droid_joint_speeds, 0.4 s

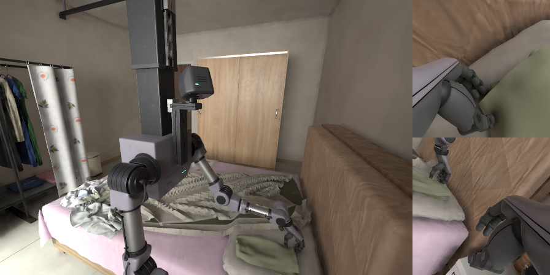R joints 3 7 99 56 -56 -54, 525 -159 627, 34 34 -88, 62 62 48, 39, tips 15 20 124, 23 74 125, 5 74 125, -13 74 122, -34 75 109. L joints 29 2 56 0 -56 3, 621 288 557, -12 -1 -99, -99 -5 12, 38, tips 15 -21 124, 23 -73 125, 5 -73 125, -13 -74 122, -34 -74 109. Torso joints 278. Base. Camera 474 -603 1380, -37 89 -25, 92 39 1

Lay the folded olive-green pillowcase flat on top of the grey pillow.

[0.00, 0.00, 0.00, 0.00, 0.00, 0.00, 0.59, 0.000, 0.000, 0.000, 0.000, 0.000, 0.000, 0.000, 0.000, 0.000, 0.000, 0.000, 0.000, 0.000, 0.000, 0.000, 0.02, 0.00, -0.04, 0.00, 0.03, 0.00, 0.61, 0.000, 0.000, 0.000, 0.000, 0.000, 0.000, 0.000, 0.000, 0.000, 0.000, 0.000, 0.000, 0.000, 0.000, 0.000, 0.000, 0.000, 0.000, 0.000]
